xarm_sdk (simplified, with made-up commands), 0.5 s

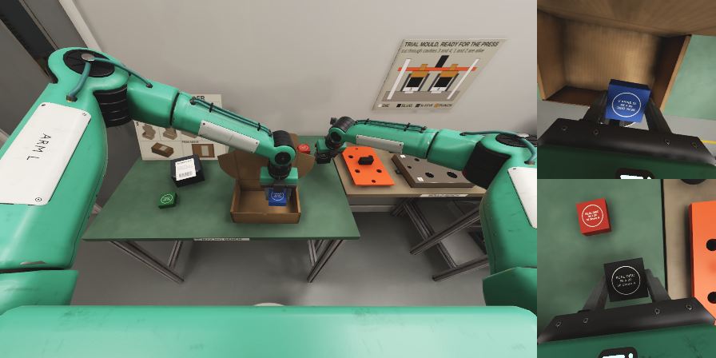R 759 -250 67, 37 5 -93, 11 -99 0, 58. L 504 -31 112, -1 0 -100, -4 -100 0, 58. Base. Head 0 48. Camera 136 -1 614, 67 0 -75, 0 -100 0
right.set_servo_cartesian([759.3, -249.7, 67.0, -179.7, -21.8, 6.5])
right.set_gripper_position(451)
left.set_servo_cartesian([504.0, -31.4, 111.7, -179.8, 0.6, -2.0])
left.set_gripper_position(451)
base.move(0.0, 0.0, 0.0)
head.move(0.0, 48.0)

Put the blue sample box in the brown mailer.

right.set_servo_cartesian([759.2, -250.5, 66.5, -179.8, -21.8, 6.5])
right.set_gripper_position(406)
left.set_servo_cartesian([503.7, -30.9, 22.0, -180.3, 0.7, -1.0])
left.set_gripper_position(567)
base.move(0.2, 0.0, 0.0)
